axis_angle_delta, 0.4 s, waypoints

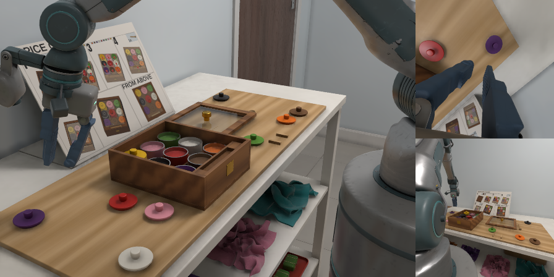R 521 492 919, 19 17 -97, 71 66 25, 24. Base. Camera -175 806 1270, 63 -66 -41, -72 -69 0

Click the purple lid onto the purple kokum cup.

position: 0.1 7.1 -4.3; rotation: 0.03 -0.01 1.00 14.0
base: 0.0 0.0 0.0
